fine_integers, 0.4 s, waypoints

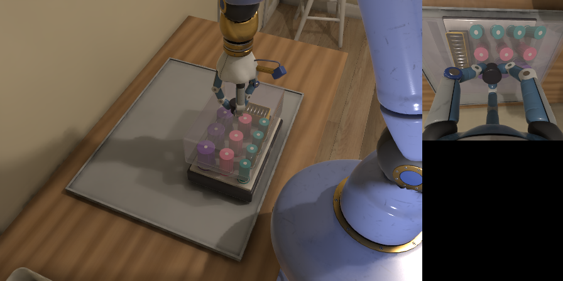R 412 -113 180, -6 6 -100, 36 93 4, 21, tips 0 -20 145, 15 9 146, -15 9 146. Base. Camera 144 424 780, 34 -54 -77, -85 -52 -1
41242,-11327,18028,-5562,-30213,-814,2099,0,-2026,14535,1483,932,14592,-1528,895,14558,0,0,0

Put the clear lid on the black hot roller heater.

41155,-11331,17605,-5576,-30261,-802,689,0,338,13266,-1561,-934,12312,1436,-799,12371,47,16,0
